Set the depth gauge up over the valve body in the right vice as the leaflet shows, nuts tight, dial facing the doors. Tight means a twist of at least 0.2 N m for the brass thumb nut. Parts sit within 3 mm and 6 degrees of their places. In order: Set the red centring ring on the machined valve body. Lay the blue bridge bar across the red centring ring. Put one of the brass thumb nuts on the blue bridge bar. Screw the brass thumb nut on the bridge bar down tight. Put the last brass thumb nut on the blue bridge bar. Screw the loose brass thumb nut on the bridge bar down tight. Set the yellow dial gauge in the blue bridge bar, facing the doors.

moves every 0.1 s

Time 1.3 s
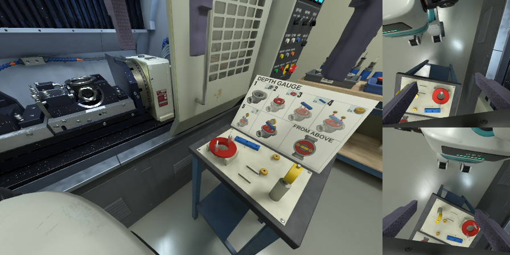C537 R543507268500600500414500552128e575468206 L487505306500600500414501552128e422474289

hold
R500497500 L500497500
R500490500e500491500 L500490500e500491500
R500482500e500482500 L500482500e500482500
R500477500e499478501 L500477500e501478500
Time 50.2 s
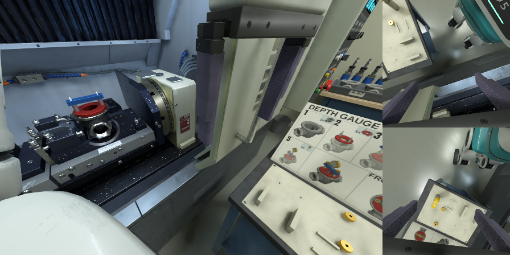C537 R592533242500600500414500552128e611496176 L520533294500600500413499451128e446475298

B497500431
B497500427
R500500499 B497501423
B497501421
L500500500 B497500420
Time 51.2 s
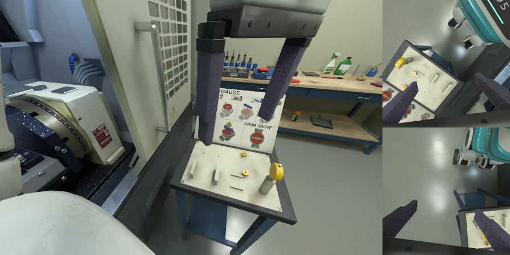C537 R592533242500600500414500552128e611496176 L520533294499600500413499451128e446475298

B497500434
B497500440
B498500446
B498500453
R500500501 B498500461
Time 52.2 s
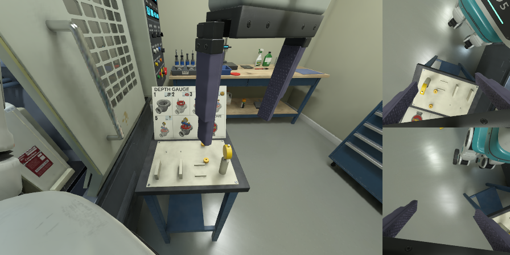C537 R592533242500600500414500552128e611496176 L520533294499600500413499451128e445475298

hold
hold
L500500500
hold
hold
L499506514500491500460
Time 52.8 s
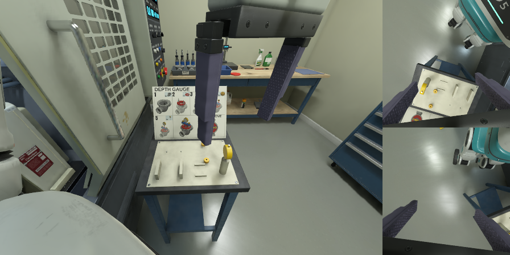C537 R591533242500600500414500552128e611496176 L519533295500600500414500449128e445475298

L499513529500481500460
L499519543500472500460
L498524552500466500500e499507509
L498526557501463500460e500513516
L497527558501461500460e503517520
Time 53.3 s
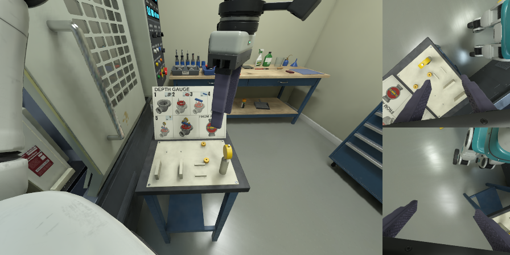C537 R591533242500600500414500552128e611496176 L518543318499600499451499413067e445480305

L498529559501461499479e504521522
L498531558501461500500e505526525
L498533557501461500500e508527524
L498535555502461500500e509529523
L498539553502461500500e510531521
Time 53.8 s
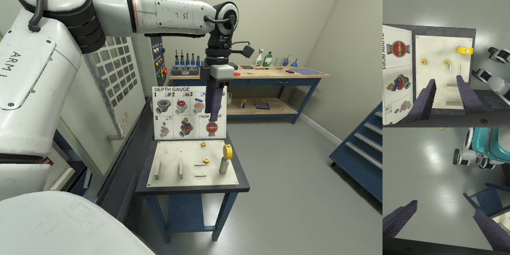C537 R591533242500600500414500552128e611496176 L517561349500600499524499403046e449494317

L499542550501463500500e512534519
L499546545501473500500
L500550540501484499500
L500553532502490499500e510536514
L500553523502492500500
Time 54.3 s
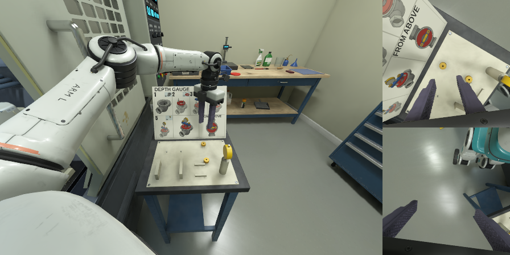C537 R591533242500600500414500552128e611496176 L515590374500600499566500425046e457513327

L501545514501494500500
L502534506501496499500
L501519502501497499500
hold
hold
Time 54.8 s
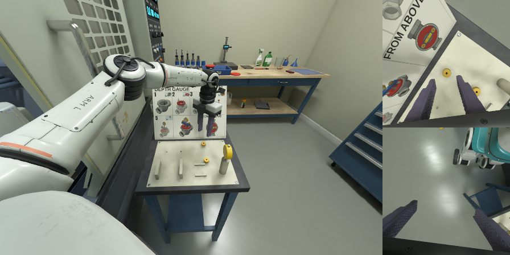C537 R591533242500600500414500552128e611496176 L516603376500600500570500429046e459522329

hold
hold
L500510499
L500521499
L500528499
L500531499500501500500
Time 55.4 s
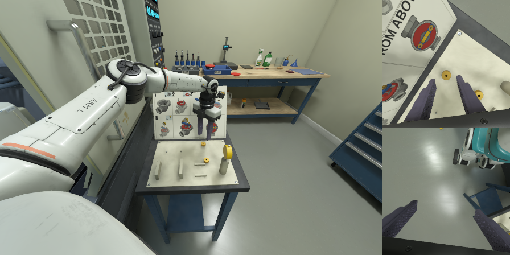C537 R591533242500600500414500552128e611496176 L516608376500600500570500429046e459525330

L500530499
L500526500
L501520500
L500514500
L500507500
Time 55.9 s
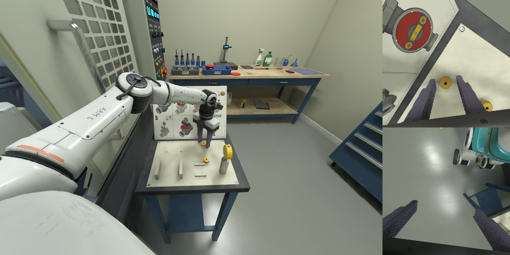C537 R591533242500600500414500552128e611496176 L516623376500600500570500428046e461532330

hold
hold
hold
L500500501500500500460
L500500500500500500460
L500500500500500500460
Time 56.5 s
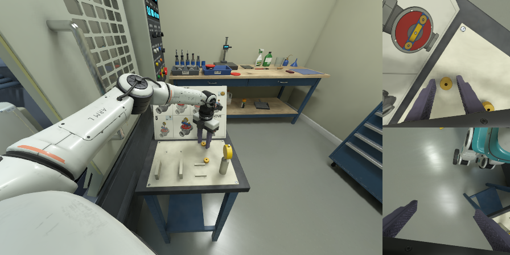C537 R591533242500600500414500552128e611496176 L516624376500600500570500428046e461533330

hold
L500500500500500500474
hold
L500498500
L500487500500499500500
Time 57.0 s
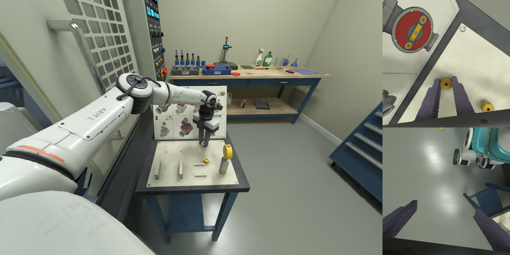C537 R591533242500600500414500552128e611496176 L516623376500600500570500428025e461532330

L500473499500498500500
L501458494500497500500
L501448487500496501500e491466495
L501443478500495501500e488462493
L501444469499494500500e484463491
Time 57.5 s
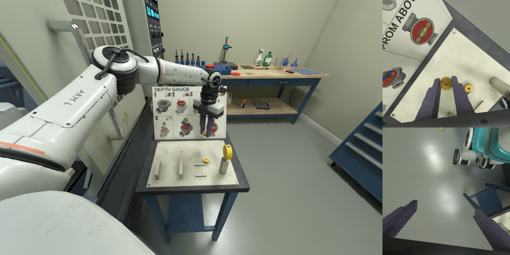C537 R591533242500600500414500552128e611496176 L516597369500600501575501434025e455518328

L502447462499492500500e484465489
L502450457499490500500e485466487
L502453453499488500500
L502456451499487501500
L502458450499488501500
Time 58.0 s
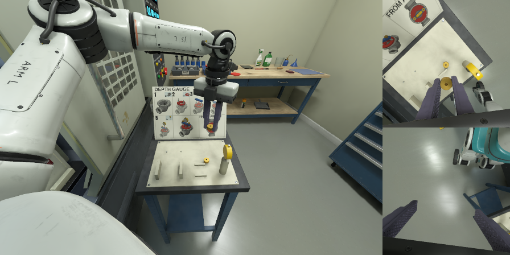C537 R591533242500600500414500552128e611496176 L517571344500600501587501451025e447499321

L503459448499488500500
L503459447499488500500
L503460447499488500500e499472477
L503461447499488500500e501472474
L503460447499488500500
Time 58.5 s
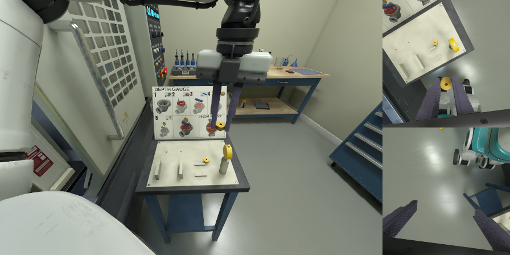C537 R591533242500600500414500552128e611496176 L519549316500600501596500471025e444484309

L503462449499488500500
L503465453499489501500
L503471462499491501500
L503479471499494500500
L502489484499497500500
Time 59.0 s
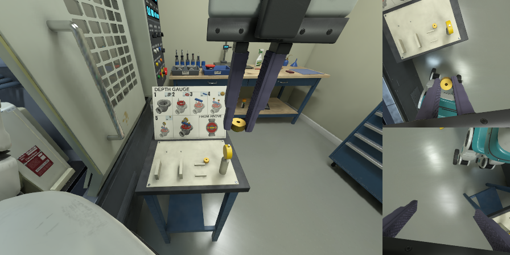C537 R591533242500600500414500552128e611496176 L520533295499600501599501487025e446474297

L500496495499499500500
hold
L500500501
hold
B500500505
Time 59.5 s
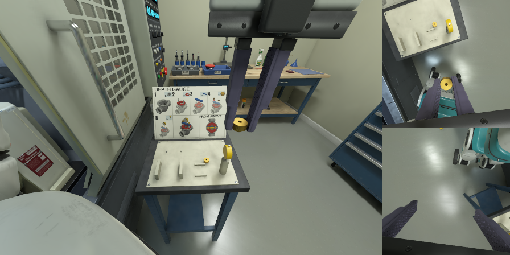C537 R591533242500600500414500552128e611496176 L520533294499600500599501488025e446474296

B500500513
B500500523
B500500532
B500500540
R500500501 L499500500 B500500548
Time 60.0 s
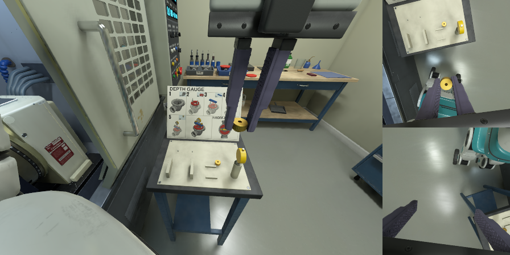C537 R591533242500600500414500552128e610496174 L520533295499600500599501488025e447474297

B500500555
R499500501 B500500562
B500500567
B500500572
B500500576
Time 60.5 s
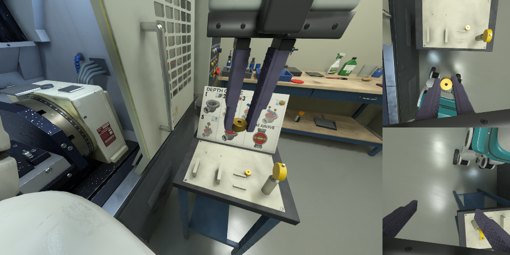C537 R591533243500600500414500552128e610495173 L520533295500600500599500488025e448474298

B500500578
B500500580
B500500580
B500500579
B500500577
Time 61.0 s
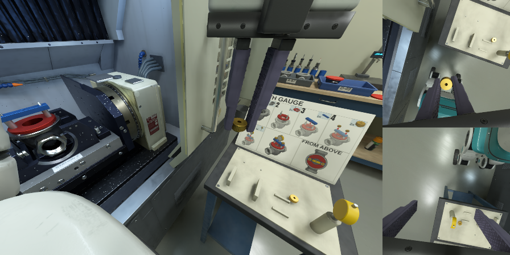C537 R591533243500600500414500552128e610495173 L520533294500600500599500488025e448474298

R500500500 B500500575
B500500571
B500500566
B500500559
B500500553
